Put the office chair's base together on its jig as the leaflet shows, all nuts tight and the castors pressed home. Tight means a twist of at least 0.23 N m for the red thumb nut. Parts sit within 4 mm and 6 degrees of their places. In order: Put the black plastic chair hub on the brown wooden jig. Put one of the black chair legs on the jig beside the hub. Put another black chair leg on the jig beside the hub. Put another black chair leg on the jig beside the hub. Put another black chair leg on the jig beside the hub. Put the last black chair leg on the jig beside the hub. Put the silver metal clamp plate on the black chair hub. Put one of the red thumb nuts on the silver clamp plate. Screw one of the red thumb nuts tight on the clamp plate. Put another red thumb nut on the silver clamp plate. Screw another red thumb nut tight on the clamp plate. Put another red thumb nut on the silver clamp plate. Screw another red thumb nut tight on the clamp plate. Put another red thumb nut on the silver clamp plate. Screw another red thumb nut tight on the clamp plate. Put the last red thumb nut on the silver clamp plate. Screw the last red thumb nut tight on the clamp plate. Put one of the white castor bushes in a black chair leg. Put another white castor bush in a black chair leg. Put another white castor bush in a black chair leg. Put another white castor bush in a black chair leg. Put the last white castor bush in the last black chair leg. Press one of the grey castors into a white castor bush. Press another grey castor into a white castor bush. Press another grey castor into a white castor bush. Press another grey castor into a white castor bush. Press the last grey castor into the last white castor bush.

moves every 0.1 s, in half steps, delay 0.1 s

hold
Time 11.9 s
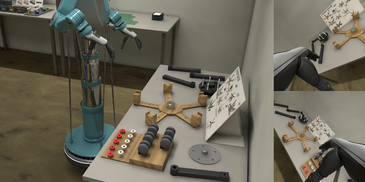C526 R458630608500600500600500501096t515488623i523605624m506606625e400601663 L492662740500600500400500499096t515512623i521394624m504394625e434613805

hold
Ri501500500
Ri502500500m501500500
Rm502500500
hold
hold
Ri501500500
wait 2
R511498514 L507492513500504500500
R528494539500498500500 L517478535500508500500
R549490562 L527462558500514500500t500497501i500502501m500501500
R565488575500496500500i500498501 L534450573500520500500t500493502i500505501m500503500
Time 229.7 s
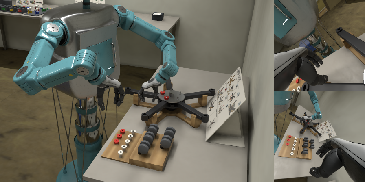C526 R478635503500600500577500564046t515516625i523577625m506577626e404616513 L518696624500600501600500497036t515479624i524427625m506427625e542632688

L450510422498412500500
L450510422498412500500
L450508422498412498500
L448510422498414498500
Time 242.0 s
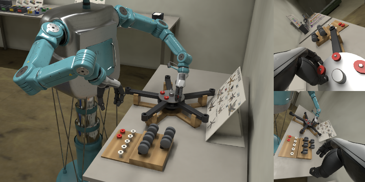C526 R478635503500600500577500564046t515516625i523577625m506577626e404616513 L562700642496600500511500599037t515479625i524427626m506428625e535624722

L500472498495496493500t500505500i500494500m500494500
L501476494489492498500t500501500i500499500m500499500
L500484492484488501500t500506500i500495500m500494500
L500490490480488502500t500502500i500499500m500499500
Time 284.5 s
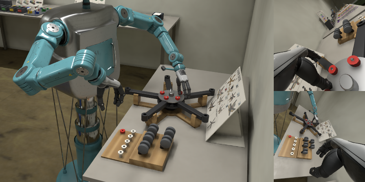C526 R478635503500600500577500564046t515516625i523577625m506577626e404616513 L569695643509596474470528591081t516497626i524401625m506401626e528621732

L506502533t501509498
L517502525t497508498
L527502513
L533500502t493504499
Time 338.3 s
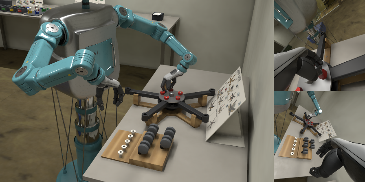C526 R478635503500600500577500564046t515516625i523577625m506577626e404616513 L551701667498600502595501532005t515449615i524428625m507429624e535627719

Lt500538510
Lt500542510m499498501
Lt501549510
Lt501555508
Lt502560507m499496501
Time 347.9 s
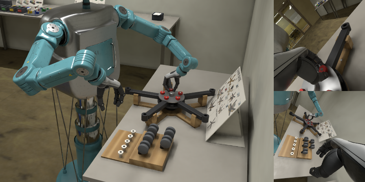C526 R478635503500600500577500564046t515516625i523577625m506577626e404616513 L554700667499600499589500454016t520473624i524438626m505444624e539630708

L507500515502558500500e515478491
L509500517504524499500t503472490i497520493m501510494
L513498516
Lt513480494m500507496
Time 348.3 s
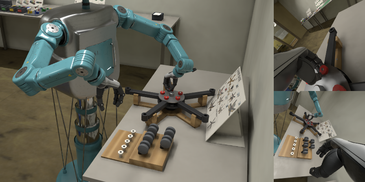C526 R478635503500600500577500564046t515516625i523577625m506577626e404616513 L553700667498600499568500427004t504464620i523440625m505449623e541627705

Lt509485496i498514496m499505497
L516498511t503495499i499505499m500501500
L514498508t500500499i500500499m500499500
Lt500501499i500499499m500498500
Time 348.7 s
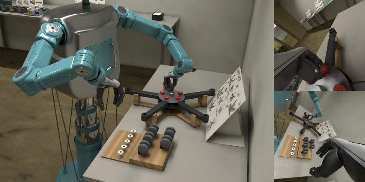C526 R478635503500600500577500564046t515516625i523577625m506577626e404616513 L553700667498600500567501426005t505464621i524439626m506449623e541627705

Lt500502499i500499499m500497499
Lt501502500i499499500m501496500
Lt502507502i499495500m501491501
Lt506513503i500490499m501481501
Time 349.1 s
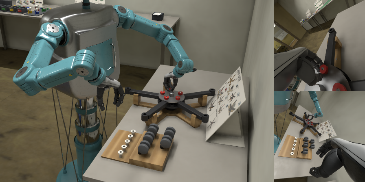C526 R478635503500600500577500564046t515516625i523577625m506577626e404616513 L553700667499600500567501426010t505466620i523436626m506447623e542627705

Lt507511503i500490499m501477502
Lt507506502i501494500m502477502
Lt505502501i501500500m500494501
Lm500503500
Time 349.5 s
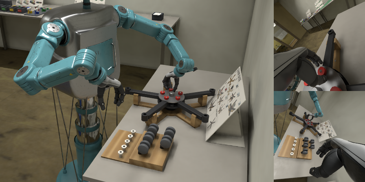C526 R479635504500600500577500564046t515516625i523577625m506577626e405616513 L555700669500600500567501426038t512478624i523426625m507424625e542626705

Lm499506500
hold
Lt501500500
hold
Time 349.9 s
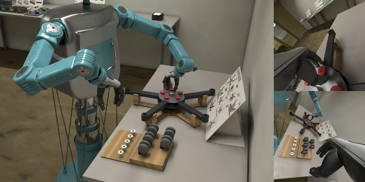C526 R478635503500600500577500564046t515516625i523577625m506577626e404616513 L554700668500600500567500426036t514478624i524428625m506427625e542626705

L497480494e505484503
L493456487498496500500e511470504
L481450463500480500500e511478492
L464462431500458500500
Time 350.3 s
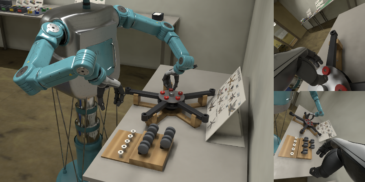C526 R478635503500600500577500564046t515516625i523577625m506577626e404616513 L553694666500600499569500428036t515478624i524428625m506427625e543623706

L449474404500436500500
L440484391500422500500
L438490392500414502500
L437494394498410502500
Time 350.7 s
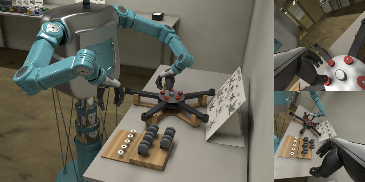C526 R478635503500600500577500564046t515516625i523577625m506577626e404616513 L544689649501600500592499461036t515478624i524428625m506427625e544625699

L438496398498408500500
L440498401498408500500
L443502403498408500500
L443504405498408500500
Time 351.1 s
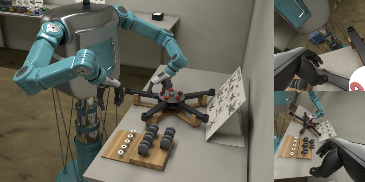C526 R478635503500600500577500564046t515516625i523577625m506577626e404616513 L530688625501600501594499533036t515478624i524428625m506427625e542630697

L443504407498410500500
L443504407498410498500
L443506405496410499500
L444506401496408499500
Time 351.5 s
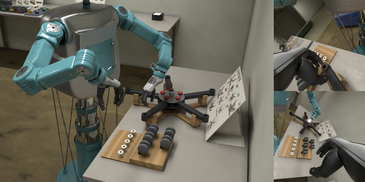C526 R478635503500600500577500564046t515516625i523577625m506577626e404616513 L518689605501600502555498584036t515478624i524428625m506427625e539636695

L442510399496408501500
L439514396496408499500
L439520394498410498500
L441524393498412498500e395560378
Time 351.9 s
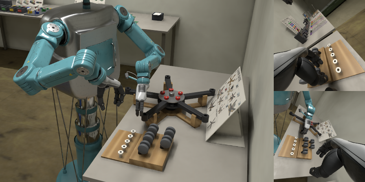C526 R478635503500600500577500564046t515516625i523577625m506577626e404616513 L505692584499600501492499600036t515478624i524428625m506427625e528650680

L447532402497422496500e397538385
L455540415497434496500e407516400
L466550439499452496500e438498422
L479554463499466496500e469486445
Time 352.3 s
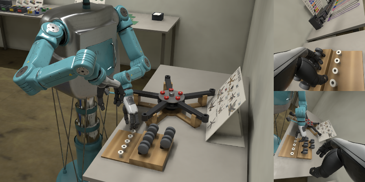C526 R478635503500600500577500564046t515516625i523577625m506577626e404616513 L495699565499600500443499582036t515478624i524428625m506428625e508659656

L493540483500480498500e488490470
L499518494e496496491
hold
L500500500498500498500
